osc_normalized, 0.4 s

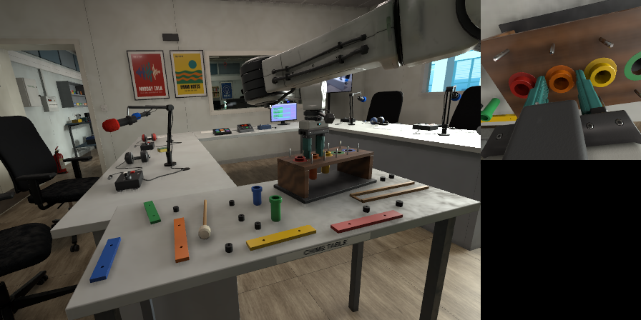R 783 -273 136, 0 0 -100, -22 -98 0, 45. Base. Camera 297 429 340, 77 -59 -25, -62 -78 -6

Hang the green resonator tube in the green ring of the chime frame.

[-0.006, 0.018, 0.053, 0.000, 0.000, 0.000, -0.06, 0.000, 0.000, 0.000]
